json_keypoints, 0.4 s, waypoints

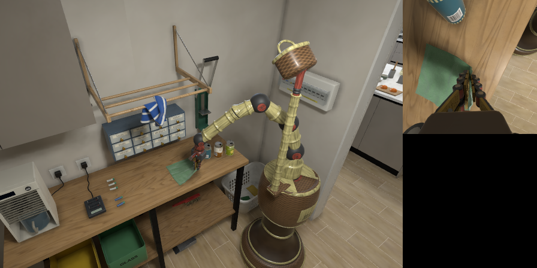R 394 503 963, 19 -3 -98, -91 -38 -16, 4. Camera -699 1149 2130, 70 -43 -57, -53 -85 0
{"arm": {"points": [371.7, 507.1, 1081.1, 405.5, 508.1, 965.4, 383.4, 498.8, 961.4]}}

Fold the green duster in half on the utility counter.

{"arm": {"points": [351.0, 488.2, 1051.0, 393.2, 494.4, 936.7, 350.8, 483.5, 929.1]}}
